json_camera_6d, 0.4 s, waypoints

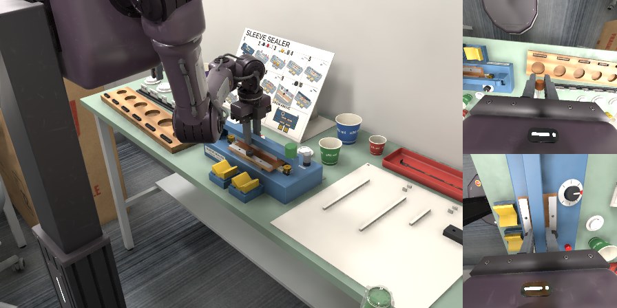R 60 -45 1348, 6 85 52, 77 -37 52, 22. L -225 -240 1435, 6 85 52, -64 -37 68, 17. Base. Camera 779, -6 -85 -52
{"right": {"position": [0.060, -0.045, 1.348], "rotation": [-0.631, -0.368, 0.683, 0.773, -0.367, 0.517], "gripper": 0.022}, "left": {"position": [-0.225, -0.240, 1.435], "rotation": [-0.769, 0.367, -0.523, -0.636, -0.368, 0.678], "gripper": 0.017}, "base": [0.000, 0.000, 0.000]}

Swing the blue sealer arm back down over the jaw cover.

{"right": {"position": [0.059, -0.044, 1.348], "rotation": [-0.637, -0.363, 0.680, 0.769, -0.372, 0.521], "gripper": 0.000}, "left": {"position": [-0.225, -0.240, 1.435], "rotation": [-0.762, 0.376, -0.527, -0.644, -0.367, 0.671], "gripper": 0.000}, "base": [0.000, 0.000, 0.000]}
